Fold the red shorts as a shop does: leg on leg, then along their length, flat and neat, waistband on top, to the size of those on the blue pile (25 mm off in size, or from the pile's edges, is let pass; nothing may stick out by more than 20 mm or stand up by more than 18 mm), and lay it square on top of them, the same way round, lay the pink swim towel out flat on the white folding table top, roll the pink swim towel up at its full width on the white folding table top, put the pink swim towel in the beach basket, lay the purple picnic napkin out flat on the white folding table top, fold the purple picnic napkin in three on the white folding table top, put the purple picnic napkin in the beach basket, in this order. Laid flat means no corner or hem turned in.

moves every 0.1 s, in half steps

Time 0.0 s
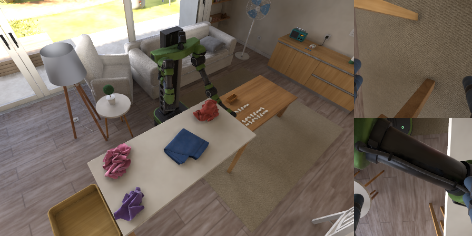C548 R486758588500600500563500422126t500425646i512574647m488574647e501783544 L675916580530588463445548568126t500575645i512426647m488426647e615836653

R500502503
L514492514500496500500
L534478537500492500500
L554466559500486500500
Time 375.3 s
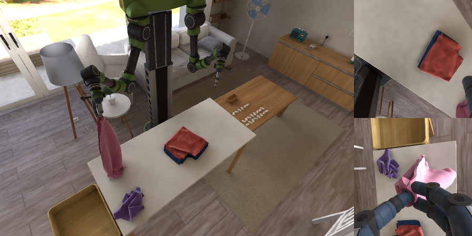C548 R402701435499593463437528573000t500491645i512506646m488506646e428714525 L589717544494597477474476406126t500575646i512426646m488426646e559730618

R532430508494480487500 L453512443470536504500
R533428510496478485500 L448510444468534505500
R533428510496478485500 L448508447467532506500
R533428510496478485500 L446506451467530506500
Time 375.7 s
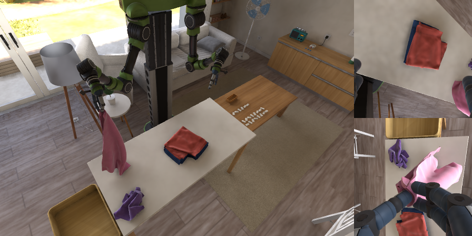C548 R407690436511592461432535564000t500491645i512506646m488506646e424710520 L580718534487592463458460418126t500575646i512426646m488426646e555730620

R533428510496480485500 L446502454466528509500
R533428510495480484500 L445500457467524510500
R533426510493480485500 L447498458466522512500
R533428510494478487500 L449496461467520513500
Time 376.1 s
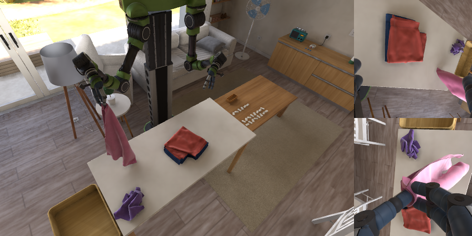C548 R412680437521589461429542556000t500491645i512506646m488506646e420705516 L571717527477584451451446432126t500575646i512426646m488426646e552731624

R533428510494478487500 L449494464467518513500
R533428510496478485500 L451492467467514516500
R535428508496480485500 L454492470468512518500
R536428510496480485500 L456492473469508519500
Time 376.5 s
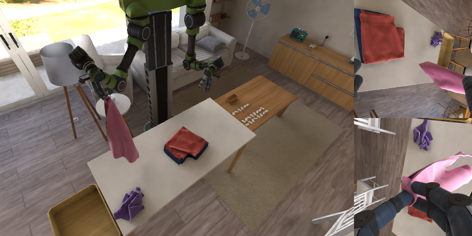C548 R417667438534586462426550546000t500491645i512506646m488506646e417699511 L561715520465570438451429449126t500575646i512426646m488426646e549731627

R539432510497480487500 L460492475471506518500
R543436512499478486500 L464492477472504519500
R547438514500478487500 L468492479474502518500
R551440516500478487500 L472494481475500520500
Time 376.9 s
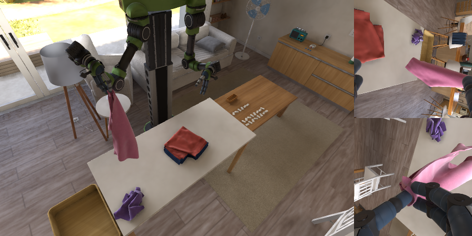C548 R423658439543583465425555538000t500491645i512506646m488506646e415693506 L555713516458557430456419461126t500575646i512426646m488426646e547731631

R551440516500480487500 L475496481476498521500
R551440516502480486500 L479498483479494522500
R548440516502480486500 L483500485479492522500
R548440516502478486500 L489502489482490522500
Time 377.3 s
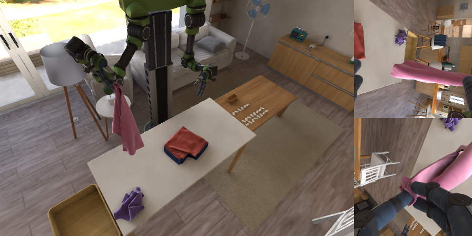C548 R432647441554579472426561529000t500491645i512506646m488506646e415688502 L550711512453541421469409472126t500575646i512426646m488426646e545730634

R548442516500478487500 L491506489485490522500
R548442516501478489500 L495510491487488523500
R548442516501480489500 L498514491490486523500
R550442514501480489500 L504520492493484523500
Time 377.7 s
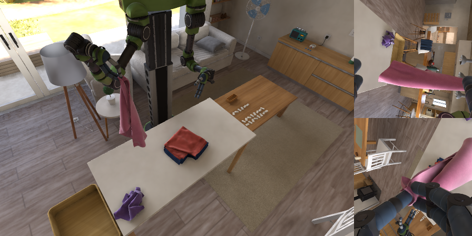C548 R439638443562575479427566520000t500491645i512506646m488506646e416682498 L549712509455529416482404477126t500575646i512426646m488426646e543730639

R550442514500480487500 L505526493495484522500
R550444514502478486500 L509530495497482522500
R548446513500480487500 L510534497500482520500
R537460511501486492500 L510528500501486514500
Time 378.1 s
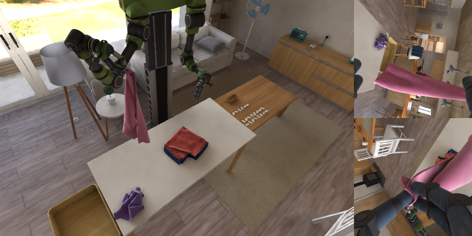C548 R447629445570571487430571512000t500491645i512506646m488506646e419677494 L550716508460523411496403477126t500575646i512426646m488426646e542729643

R522478508501492494500
hold
R504498505
hold
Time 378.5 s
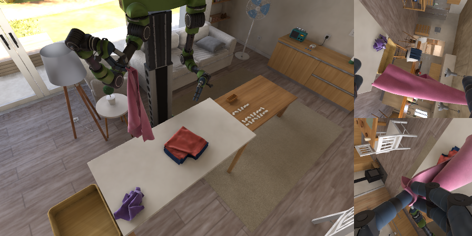C548 R449627445571569489431572511000t500491645i512506646m488506646e420676493 L550717508461522410498403477126t500575646i512426646m488426646e542729644

hold
hold
hold
R507500505 L507500502
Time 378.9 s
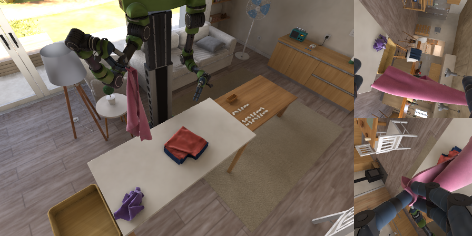C548 R448627445571569489432572511000t500491645i512506646m488506646e419676493 L550717508461522410498403477126t500575646i512426646m488426646e542729644

hold
L507500502
hold
hold
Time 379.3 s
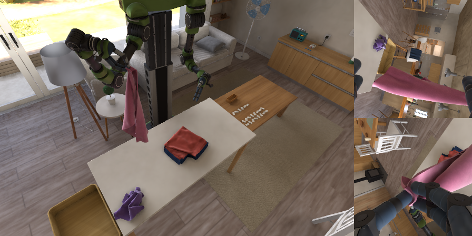C548 R449627445571569489432572511000t500491645i512506646m488506646e420676493 L550717508461522410498403477126t500575646i512426646m488426646e542729644

hold
hold
hold
hold
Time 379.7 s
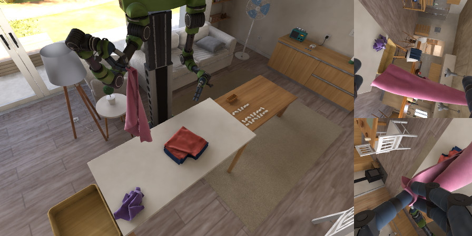C548 R449627446571569489432572511000t500491645i512506646m488506646e420676493 L550717508461522410498403477126t500575646i512426646m488426646e542729644

hold
hold
hold
hold
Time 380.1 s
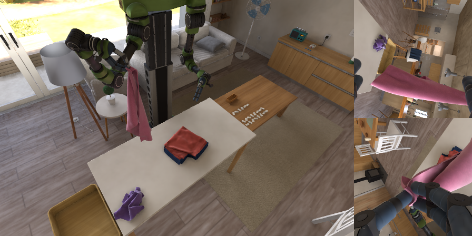C548 R449627445571569489432572511000t500491645i512506646m488506646e420676493 L550717508461522410498403477126t500575646i512426646m488426646e542729644

hold
B497503501
B491511504
B483521509
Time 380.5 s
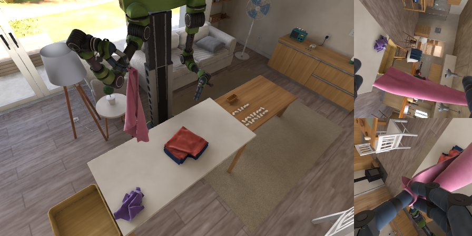C548 R450628447571569489432572511000t500491645i512506646m488506646e421676494 L551717510462523410498403476126t500575646i512426646m488426646e542729646

L510500513 B476530513
B469538516
B463544518
B459549520
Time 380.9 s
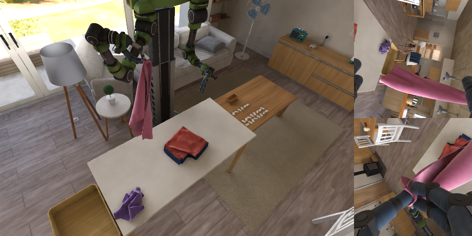C548 R467627467572569493431572507000t500491645i512506646m488506646e433676510 L565717535467522408500403477126t500575646i512426646m488426646e547728667

B458551521
B458550521
B459548520
B463544519
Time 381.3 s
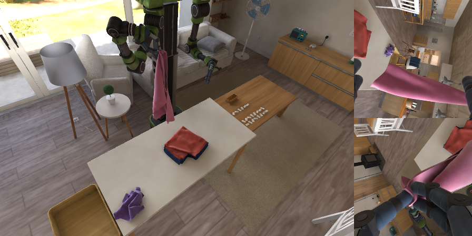C548 R485627492572569497431572503000t500491645i512506646m488506646e449676532 L578717565472522407501403477126t500575646i512426646m488426646e553729696

B468539516
B474532513
B481524510
B489519507
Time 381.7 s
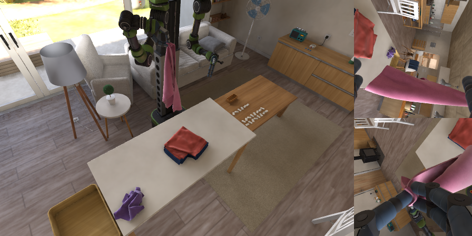C548 R495625507572570499430572500000t500491645i512506646m488506646e456676546 L585716583475521405502403478126t500575646i512426646m488426646e556729714

hold
hold
hold
hold
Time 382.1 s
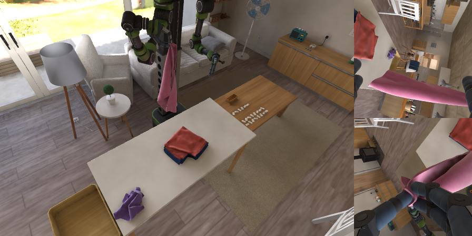C548 R498626507572570500430572501000t500491645i512506646m488506646e457675550 L588716584475522406502403477126t500575646i512426646m488426646e559729717

hold
hold
R508492519498500501500
hold
